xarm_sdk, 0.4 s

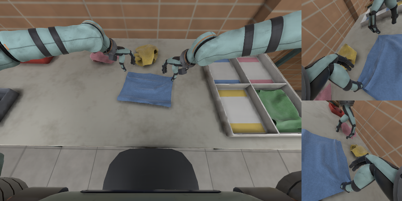R 524 -85 74, -10 10 -99, 83 56 -2, 46, tips 12 10 104, 18 68 105, 4 69 105. L 583 110 75, -10 -10 -99, -80 59 3, 46, tips 12 -10 105, 17 -69 105, 3 -69 105. Base. Head 0 49. Camera 193 0 449, 46 0 -89, 0 -100 0
right.set_servo_cartesian([523.6, -85.0, 73.7, -178.7, -7.9, 123.7])
right.set_gripper_position(482)
right.move_thumb(12.4, 10.1, 104.4)
right.move_index(18.1, 68.3, 105.0)
right.move_middle(3.5, 68.6, 105.2)
left.set_servo_cartesian([582.9, 110.4, 74.5, 178.5, -8.0, -126.2])
left.set_gripper_position(484)
left.move_thumb(12.3, -10.1, 104.7)
left.move_index(17.5, -68.7, 105.3)
left.move_middle(3.3, -68.6, 105.4)
base.move(0.0, 0.0, 0.0)
head.move(0.0, 48.7)

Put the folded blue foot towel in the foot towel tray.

right.set_servo_cartesian([493.4, -61.9, 75.1, -180.3, -5.4, 138.0])
right.set_gripper_position(516)
right.move_thumb(12.4, 8.7, 104.4)
right.move_index(18.1, 70.1, 105.0)
right.move_middle(3.5, 69.6, 105.2)
left.set_servo_cartesian([580.7, 88.7, 73.8, 180.8, -5.9, -143.6])
left.set_gripper_position(525)
left.move_thumb(12.3, -8.6, 104.7)
left.move_index(17.5, -70.0, 105.3)
left.move_middle(3.3, -70.5, 105.4)
base.move(0.2, 0.0, 0.0)
